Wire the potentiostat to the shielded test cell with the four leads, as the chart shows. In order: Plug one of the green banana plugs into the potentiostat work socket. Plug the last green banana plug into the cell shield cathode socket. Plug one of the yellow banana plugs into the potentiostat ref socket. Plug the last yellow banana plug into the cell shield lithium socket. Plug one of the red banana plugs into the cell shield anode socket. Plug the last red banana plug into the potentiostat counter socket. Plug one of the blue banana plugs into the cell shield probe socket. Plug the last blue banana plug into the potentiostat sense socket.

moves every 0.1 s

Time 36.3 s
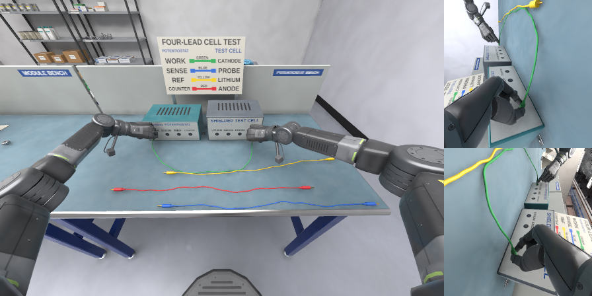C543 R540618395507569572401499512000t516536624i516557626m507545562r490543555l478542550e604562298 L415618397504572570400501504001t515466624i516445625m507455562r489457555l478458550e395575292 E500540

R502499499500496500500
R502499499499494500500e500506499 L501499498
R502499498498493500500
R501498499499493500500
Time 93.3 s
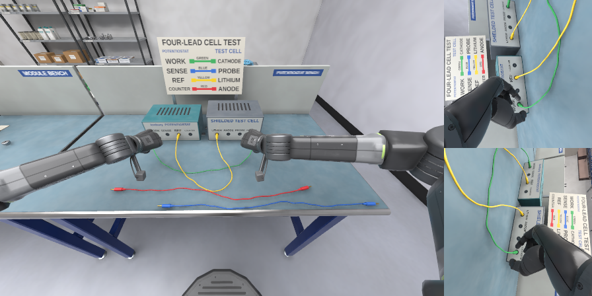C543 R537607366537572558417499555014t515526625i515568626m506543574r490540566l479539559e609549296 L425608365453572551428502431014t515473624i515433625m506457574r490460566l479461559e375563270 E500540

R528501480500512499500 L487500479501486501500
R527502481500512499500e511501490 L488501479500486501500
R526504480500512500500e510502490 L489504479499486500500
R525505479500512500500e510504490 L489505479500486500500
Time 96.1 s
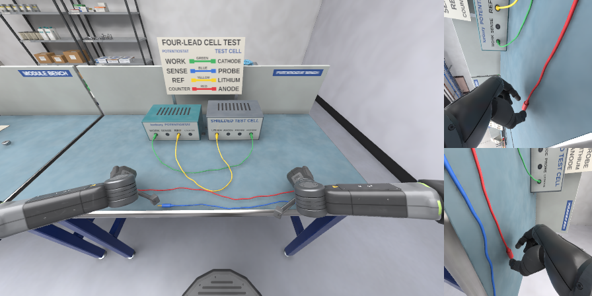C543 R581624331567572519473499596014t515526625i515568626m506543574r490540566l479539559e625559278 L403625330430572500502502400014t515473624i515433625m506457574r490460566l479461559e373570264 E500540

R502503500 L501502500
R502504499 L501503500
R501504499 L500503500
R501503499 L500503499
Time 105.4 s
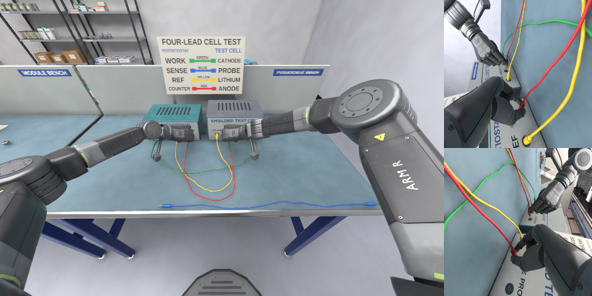C543 R510618393497572569400498497001t515535625i516558626m507545563r490543556l478542551e570535310 L461618392500573569400502498002t515467624i516444626m506455562r490457556l478458551e397568295 E500540

R501498502500499500500e497503502
R501498502500499500500e496502502 L502498501i501507498
R500499502e496504500
R501499503e496503501 L501498500
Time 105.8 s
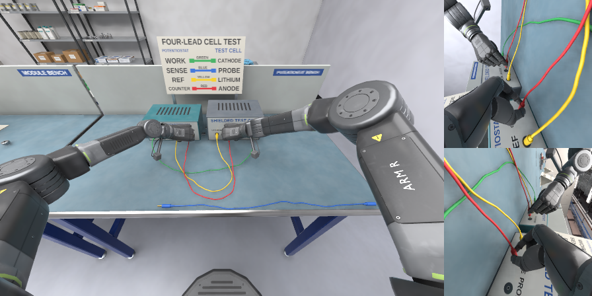C543 R510617394496573569400499496001t515535625i516558626m507545563r490543556l478542551e569536310 L461618392500573568400502498002t515466624i516443626m506455562r490457556l478458551e398568296 E500540

R501499502e497502500 L500498501
R501499501e498502500 L500498501
R500498502e498504501 L500498502
R501498502 L500498502
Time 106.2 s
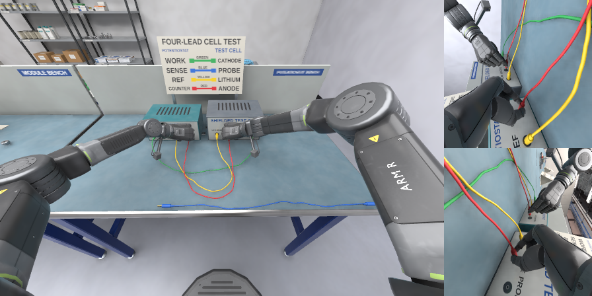C543 R510617396496573569400499496001t515535625i516558626m507545563r490543556l478542551e568537311 L461618393500573568400502498002t515466624i516443626m506455562r490457556l478458551e399568296 E500540

R501499502 L501498502
R501499502 L501498502
L501499502
R501499501t500512496i502487496
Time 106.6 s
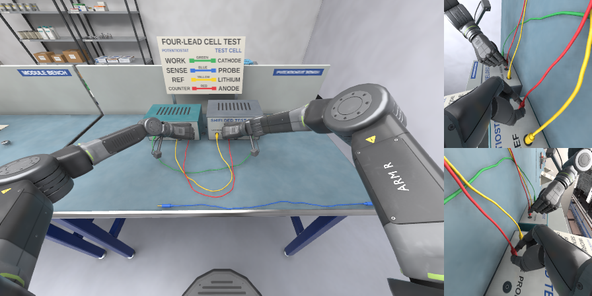C543 R510617397496573569400499496001t515535625i516558626m507545563r490543556l478542551e568537311 L461618395500573568400502498002t515466624i516443626m506455562r490457556l478458551e400569297 E500540

Rt500514496i502486495
Rt501516495i503484494 Lt500491497i502509497
Rt501517494i503482493 Lt500489496i502510496
Rt501519492i503481492 Lt500488496i502512495
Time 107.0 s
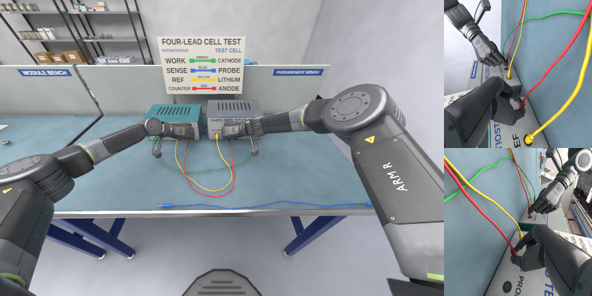C543 R510617397496573569400499496000t516536625i516557626m507545563r490543556l478542551e567537311 L461618395500573568400502498002t515466624i517444626m506455562r490457556l478458551e400569297 E500540

Rt501520492i504480492 Lt500493498i501507498
hold
Lt501492497i501508497
Rt501517494i496482492 Lt501490497i501511496
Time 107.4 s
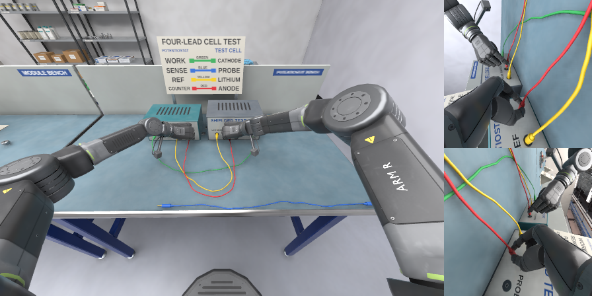C543 R510617397496572569400499496000t515537624i525556626m506545563r490543556l478542551e567537311 L461618395500573568400502498002t515466624i517443626m506455562r490457556l478458551e400569297 E500540

Rt503518494i495480491 Lt501488496i502513495
Rt505518494i497480491 Lt500493498i501507498
Ri503484494
Rt502508497i502492497m500500501
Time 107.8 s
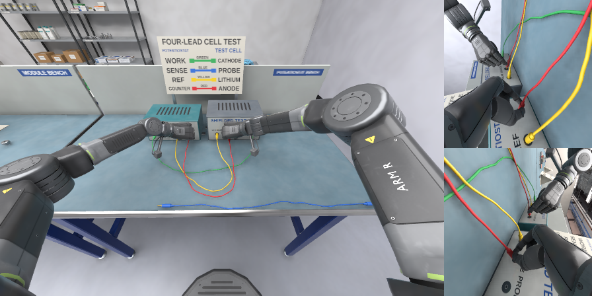C543 R510617397496572569400499496000t515541623i517551624m506545563r490543556l478542551e567537311 L461618395500573568400502498002t515466623i516443626m506455562r490457556l478458551e400569297 E500540

Rt502506498i501494498r500500501l500500501 Lt501493498i501508497
Rt501499500i499501499m500499505r500500503l501499504
Rt501490501i498510500m500500507r500496505l501498506
Rt500487501i497514501m500499509r500497508l501498506
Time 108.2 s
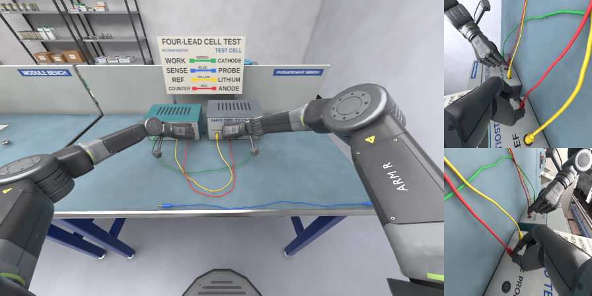C543 R510617397496572569400499496000t515539623i517554624m507544567r490542559l479541554e567537311 L461618395500573568400502498002t515466623i516443625m506455562r490457556l478458551e400569297 E500540

Rt501487501i498512501m500498505l500499502
Rt500493501m500499504l500500502
Rt500498500r500500502l500500502
hold
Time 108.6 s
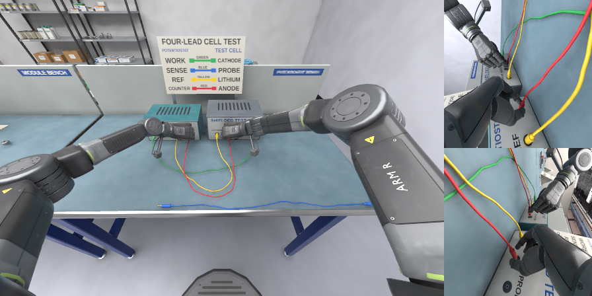C543 R510617397496573569400499496012t515527624i515566625m507543574r490540566l479540559e567537311 L461618395500573568400502498002t515466623i516443625m506455562r490457556l478458551e400569297 E500540

Rt500501500
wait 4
R501501498
R502503497e504506501
R502504497e507509501
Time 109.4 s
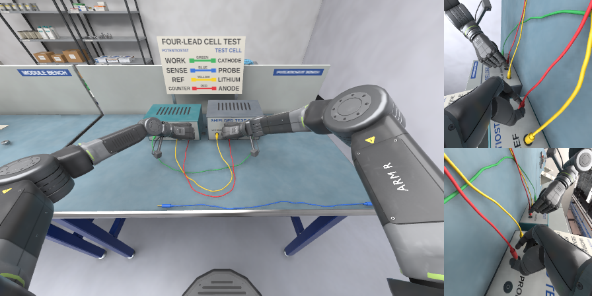C543 R510618397496573569400499496012t515528624i515566625m507543574r490540566l479540559e568538311 L461618395500573568400502498002t515466623i516443625m506455562r490457556l478458551e400569297 E500540

R503503497
R502503497
R501502497
hold
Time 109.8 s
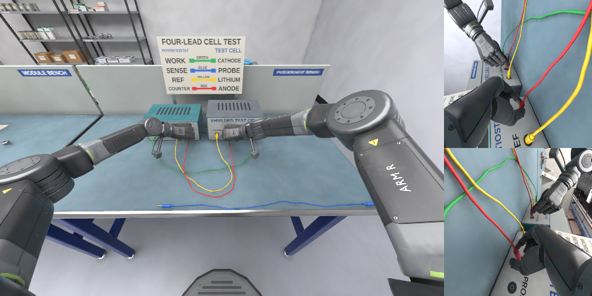C543 R510620396496573569400499496012t515528624i515566625m507543574r490540566l479540559e570540311 L461618395500573568400502498002t515466623i516443625m506455562r490457556l478458551e400569297 E500540

R501499499
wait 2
R501497499t500505500i500496500
R501494499
Rt500505500i500496500
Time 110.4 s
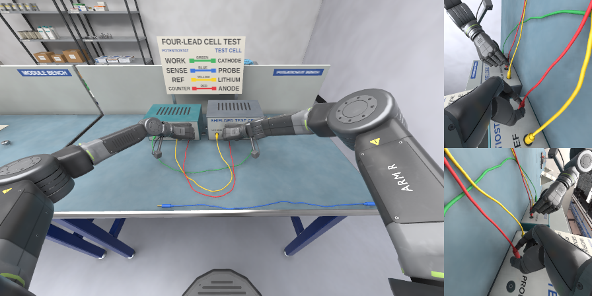C543 R511619396496572569400499496006t515532625i515563625m507543574r490540566l479540559e571540311 L461618395500573568400502498002t515466623i516443625m506455562r490457556l478458551e400569297 E500540

Rt500505500i501495500
Rt500505500
Rt500505500i501495500
Rt500503499i500496499
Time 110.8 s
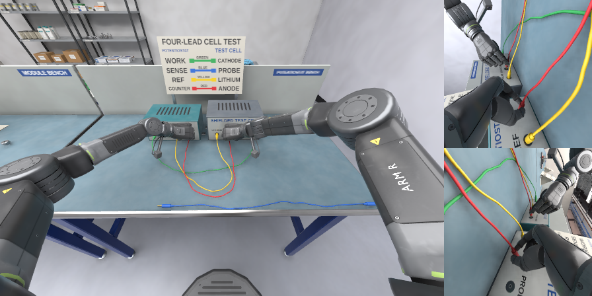C543 R510619396496573569400499496001t515535625i516560626m507543574r490540566l479540559e571539311 L461618395500573568400502498002t515466623i516443625m506455562r490457556l478458551e400569297 E500540

Rt501511496i502488496m500500498r500501498l500500499
Rt502518492i503481492m500500497r500500497l500500497
Rt502521491i503479491m500500497r500500497l501500497
Rt502521492i503479491m500500497r500500497
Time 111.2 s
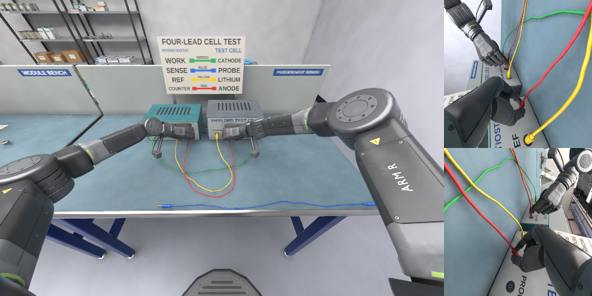C543 R510619396496573569400499496000t515537624i516558625m507543571r490540562l479540556e571539311 L461618395500573568400502498002t515466623i516443625m506455562r490457556l478458551e400569297 E500540

Rm500500497r500500497l501501498
Rm500500497r500500497l500500498
Rm500500497r500500497l500500498
Rm500500497r500501497l500500498
R500498499499500500500t504527488i505473487m500500497l500501498e500502500 Lt501489496i502511496m500500501
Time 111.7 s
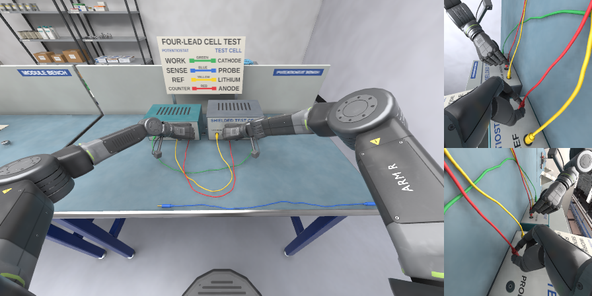C543 R510619396496573569400499496000t515537624i516558625m507544567r490540559l479540554e571539311 L461618395500573568400502498002t515466623i516443625m506455562r490457556l478458551e400569297 E500540

R500498500497501500500t504529487i506471486m500500497r500501498l500501498e494500501 L500499501t501487496i502513496
R500497500496503500500t504529486m500500497
R499496501496503500500m500501498r499501499l500501499 L501499502t501486496i502515495
R499497502496503500500 L500499503t502483494i503518492
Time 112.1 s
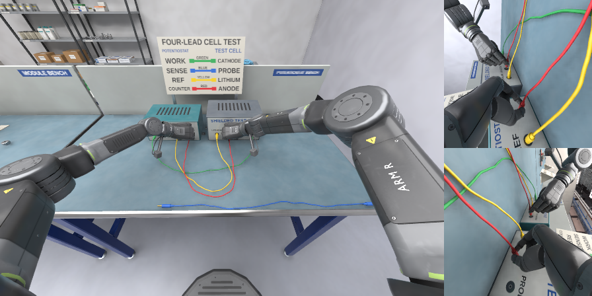C543 R510618396498576565400499499000t515537624i516558625m507544564r490541557l478541552e567538311 L461618395500573568400502498001t515466623i517444626m506455563r490457556l478458551e401569297 E500540

R500497502497502500500 L500499504t502480493i503521491
R501498502498501500500i506471485m500501499r500502499 L500500503t502477491i503523489
R501499502e500505501 L501500503t503474489i502526487m500500499
R501500502e501506501 Lt504471487i503528485
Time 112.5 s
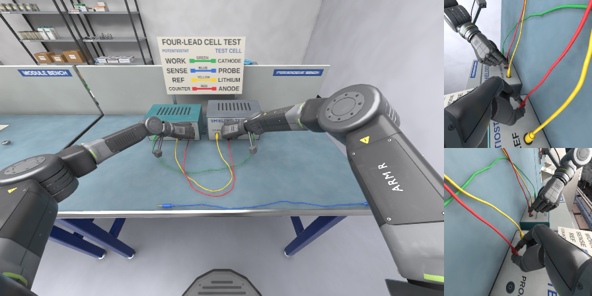C543 R510618397499578562400499501000t516537624i516558625m507545563r490543556l478542551e565538312 L460618397500573568400502498000t515465623i518444626m506455563r490457556l478458551e402570298 E500540

R501499503e502505500 L501499503t504472487
R501499503 L500500503
R501499504 L500500504
R501499504 L499499504
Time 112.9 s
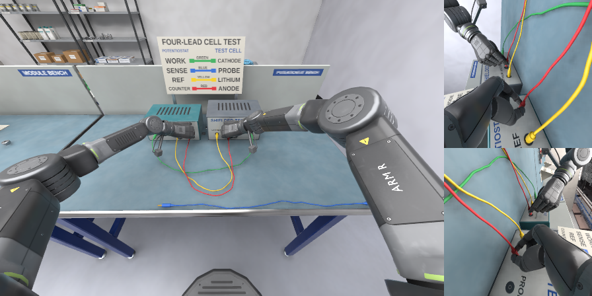C543 R510618398499578562400499501000t516537624i516558625m507545562r490543556l478542551e565539312 L460618397500573568400502498000t516464623i516445625m506455562r490457556l478458551e402570299 E500540

R501499504e500506502 L499499505
R501499504e500506502
R502499504e500504501 L499500505
R502499505e501505501 L499501506
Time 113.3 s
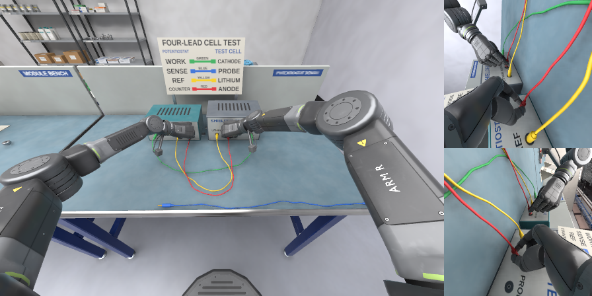C543 R510618399499578562400499500000t516537624i516558625m507545562r490543556l478542551e565541313 L460618398500573568400502498000t517464623i516445625m506455562r490457556l478458551e403570300 E500540

R502499506 L499501507
R502499508 L499501507
R502500508 L499501508
R503500508 L499506504499500501500t502480491
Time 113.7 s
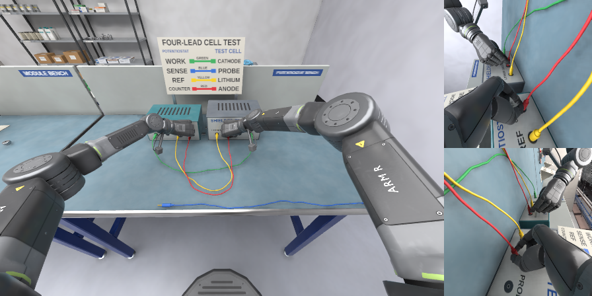C543 R509618400499579562400498500000t517537624i516558625m507545562r490543556l478542551e565542313 L460616400500573569400502498000t516458621i517450624m506455562r490457556l478458551e404570300 E500540

Li505524487
Lt500498501i501503499m500502511r500503509l501502508
L499506502t501488496i503514494m500502508r500503507l501502506
Lt499504503i499497502m500501510r500502508l500502507
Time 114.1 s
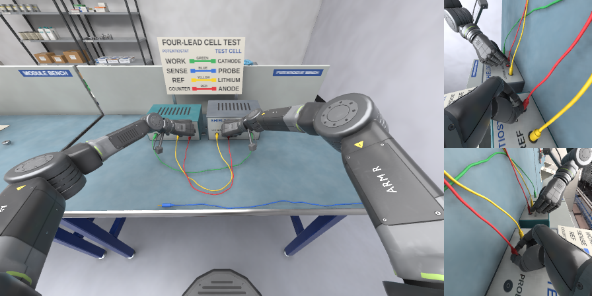C543 R510618401499579562400499500000t517537624i516558625m507545562r490543556l478542551e565542313 L460616400500573569400502498000t515459622i517449624m506457570r490460562l479460557e405570300 E500540

Lt500500502i500500502
Rt501529487 Li500501501
Lt501496501i500500499
R502499504 Lt502494498i502509497m500499499l501500499
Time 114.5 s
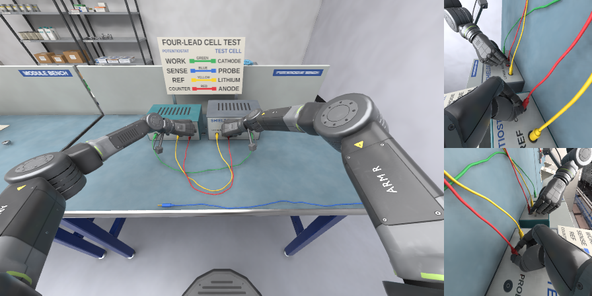C543 R510618401499579562400499500000t517537624i516558625m507545562r490543556l478542551e565542313 L460617400500573569400502498000t514460625i516446626m506457575r490460566l478461560e405570301 E500540

L501500501500500500500m500500498r500500498l501499498
Lt502494497m500500497
Lt501498500i500501500
L499502499t501492499i500503499m500500499
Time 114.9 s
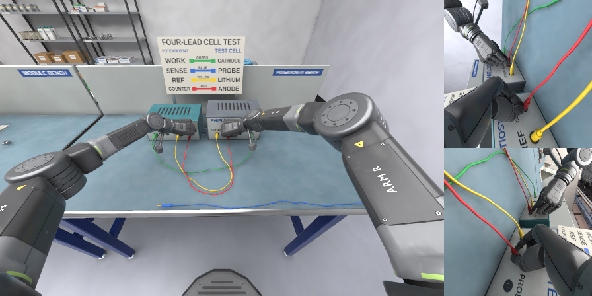C543 R509618400499579562400499500000t517537624i516558625m507545562r490543556l478542551e565542313 L461616401500573569400502498000t514461624i517450625m506457572r490460564l479460558e405570300 E500540

Li500504499
L501499500500500500500t502490497i502510496
Li502511496m500500499r500499499l500500499
Lt501496499i500504499
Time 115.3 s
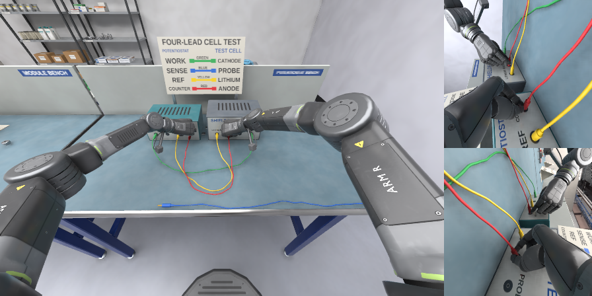C543 R510618400499579562400499500000t517536624i516557625m507545562r490543556l478542551e565542313 L461616401500572569400502498000t514460625i518451625m506457571r490460564l479460557e405570300 E500540

Lt501498499i499498500m500500501r500500501l500500501
Lm500500502
Rt500528487i505473487 Lt501496499i501500500m500500502
R502499502t500526489i505476489 Lt501498499i500498500r500500501l500500501
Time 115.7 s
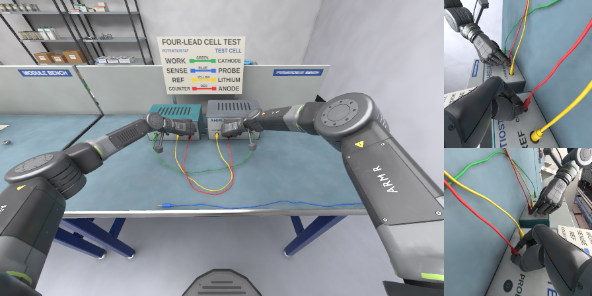C543 R510618400499579562400499500000t516536624i516558625m507545562r490543556l478542551e565542313 L461616401500573569400502498000t513461625i517450625m506457573r490460565l479460558e405570300 E500540

R502500501t499524490i504477490 Lt501505500i499490501m500500501r500500501
R502500500t499523491i504478490 L499503498t501511500i498484501m500500501r500500501
R502499500t499522492i504479491e504503500 L498507496499500501500t501511499i497480501l500500501
R501499498t500521492e505504501 L499507494i499489498
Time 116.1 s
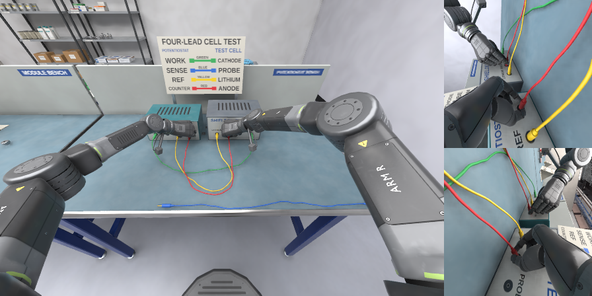C543 R510618400499578562400499501000t515536624i516558625m507545562r490543556l478542551e566542312 L460618399500573568400501498011t514471624i515434627m506457574r490460566l478461559e404570299 E500540

R501500497i503480492 L501503494t500503500i499497499
R500499497t500520492 L501500495
L501498495
Rt501520492
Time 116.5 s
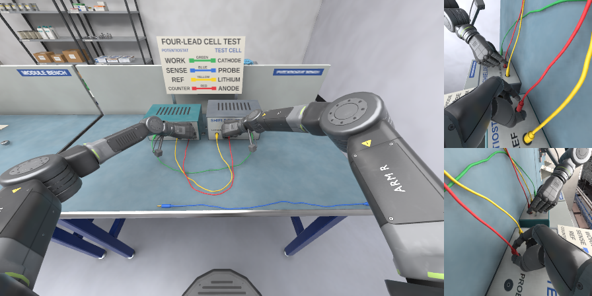C543 R510618399500578562400499501000t514537624i524557626m507545562r490543556l478542551e567541311 L460619397500573568400501498013t514473625i515433626m506457574r490460566l478460560e402570298 E500540

Rt502519493
Rt504519493
hold
Rt505519493i495481491
hold
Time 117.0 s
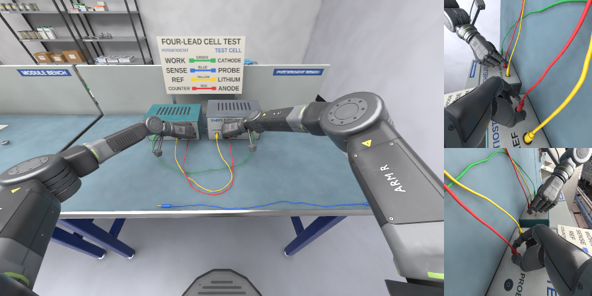C543 R510618399500578563400499501000t514537624i523557626m507545562r490543556l478542551e567541311 L460619397500573568400501498013t514473625i515433626m506457574r490460566l478460560e402570298 E500540

Rt506519493
hold
Rt505512496i500488495 Lt500494500i500505500
Rt500502499i500498499 Lt501493500i501506500
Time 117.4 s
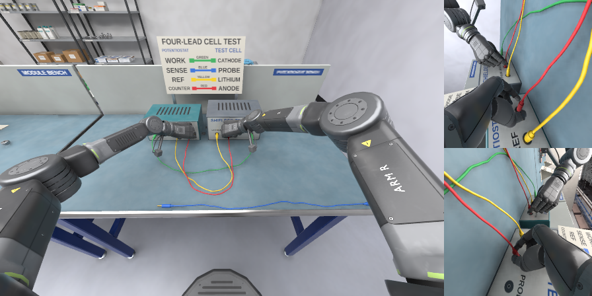C543 R510618399499578562400499501000t514536624i518558626m507545562r490543556l478542551e567541312 L460619397500573568400501498011t514471625i515434626m506457574r490460566l478460560e402570298 E500540

Rt499500500i501501500 Li501506500
Rt500499500i501502500 Lt500495500i501506500
R501499499t500499500 Lt500495500i500506500
Rt500498499i500502500 Lt500500499i500506500
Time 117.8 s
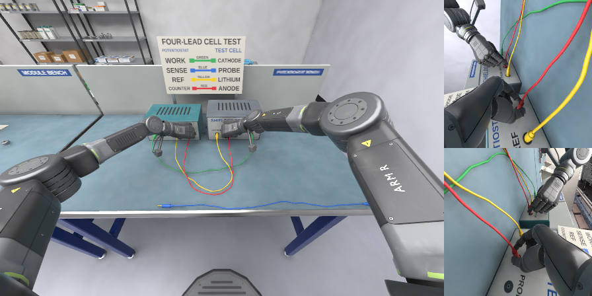C543 R510618399499578562400499501004t513534625i519560626m507545562r490543556l478542551e568541312 L460619397500573568400501498002t515466625i516441626m506457574r490460566l478460560e402570298 E500540

Rt501493499i499507500m500499503r500498502l500499502 Lt501492497i501508497l501500499
Rt501492500i497506500m500498507r500497504l501498503 Lt502483494i503516493m500500497r500500497l501500498
Rt501494501m500498507r500498507l501497504 Lt503475490i505523489l501500497
Ri498502500m499499507l501499504 Li504522490m500500497r500500497
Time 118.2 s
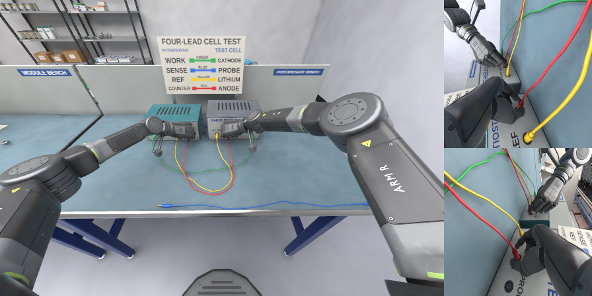C543 R510618399499578562400499501013t514526624i517566626m507543569r490540560l479540554e568542311 L460619397500573568400501498000t515465624i516443626m507457572r490460564l479460558e402570298 E500540

Rt501500500i499501500m499500505r500500504l500500503 Lm500500497r500500497l500500498
Rm500500502l500500503 Lt502477491m500500497r500500497l500500498
Ri499500500m500501502r500500502 Lm500500497r500500497l500500498
Rr500500502l500500502 Li502523490m500500497r500500497l500499498
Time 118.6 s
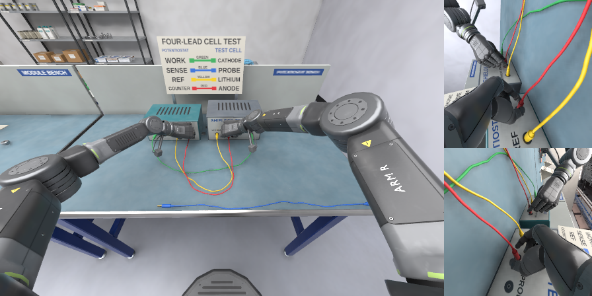C543 R510618399499578562400499501014t515527624i516568626m506543573r490540564l478539558e568542311 L460619397500573568400501498000t515464624i518443626m507457568r490460560l479460555e402570298 E500540

hold
Lt503478491m500500497r500499498l500499498
hold
hold
Lt504472488i503529485m500499498r499499499l500499498
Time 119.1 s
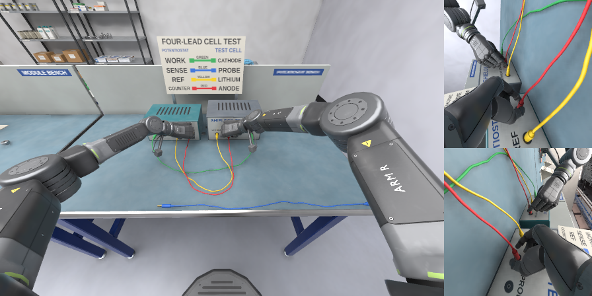C543 R510618399499578562400499501014t515527624i515568626m506544574r490540566l478539559e568542311 L460619397500573568400501498000t515464624i518442626m507457564r490459558l478459552e402570298 E500540

L501499499t504471487i503530484
L501499500i504530484m500499499r500499499
L501498501r500499499
L500498502
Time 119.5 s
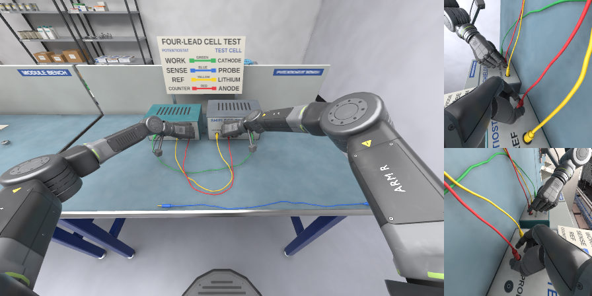C543 R510618399499578562400499501014t515527624i515568626m506544574r490540566l478539559e568542312 L460619398500573568400501498000t515464624i516443626m507455563r490458556l478458551e403571298 E500540

L500498503
L500498504
L500498505
L499498506
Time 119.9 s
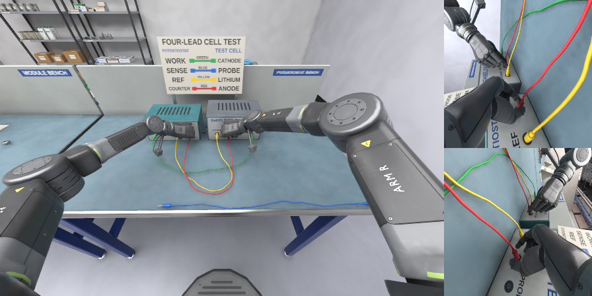C543 R510618399499578562400499501014t515527624i515568626m506544574r490540566l478539559e567542312 L460619398500574568400501498000t516464624i516443625m507455563r490458556l478458551e404571299 E500540

hold
L498498506
hold
hold
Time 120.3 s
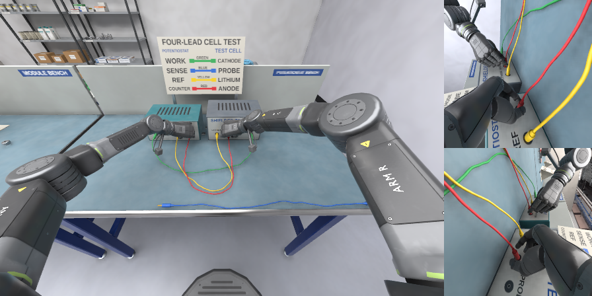C543 R510618399499578562400499501014t515527624i515568626m506544574r490540566l478539559e567542312 L460619399500574568400501499000t517464624i516443625m507455563r490458556l478458551e404571300 E500540

hold
hold
hold
L499498501t502472487i505527486r500499500
L499498498t501475490i504524489
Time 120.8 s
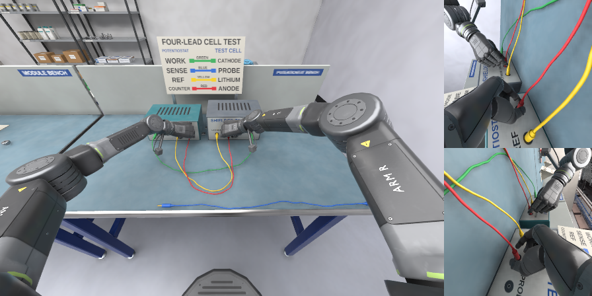C543 R510618399499578562400499501014t515527624i515568626m506544574r490540566l478539559e567542312 L460619399500574568400501499000t516464624i516443625m507455563r490457556l478458551e404571299 E500540

L500498497t502477491i504522490
L500498497t502479492i504521491
L500498497t503480493i504520492
Lt503481493i504519492
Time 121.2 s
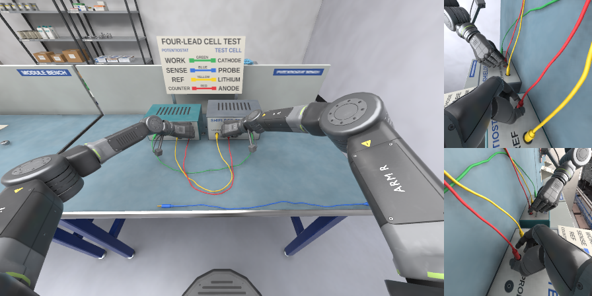C543 R510618399499578562400499501014t515527624i515568626m506544574r490540566l478539559e568542311 L460619398500573568400501498000t515464624i517443626m507455563r490457556l478458551e403571298 E500540

Li503519492
L502499497t503483494
hold
Lt504489497i499513495
